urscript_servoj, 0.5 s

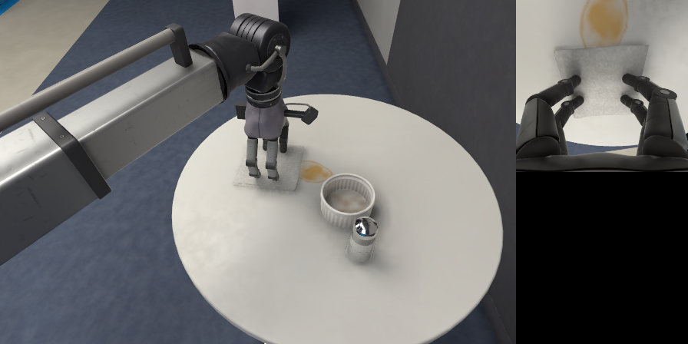R joints -48 175 165 0 -90 152, 598 609 16, 0 0 -100, -24 -97 0, 59, tips 18 -38 146, 18 38 147, -18 38 147, -18 -38 147. Torso joints 682. Camera 629 147 492, -9 67 -74, 99 2 -10
servoj([-0.8374, 0.175, 0.165, 0.0023, -1.5729, 2.6532])
rq_move(136)
set_thumb([0.018, -0.038, 0.146])
set_index([0.018, 0.038, 0.147])
set_middle([-0.018, 0.038, 0.147])
set_ring([-0.018, -0.038, 0.147])
set_torso([0.682])

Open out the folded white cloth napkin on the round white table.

servoj([-0.8377, 0.174, 0.164, 0.0007, -1.5694, 2.6528])
rq_move(132)
set_thumb([0.018, -0.038, 0.147])
set_index([0.018, 0.039, 0.147])
set_ring([-0.018, -0.037, 0.147])
set_torso([0.700])
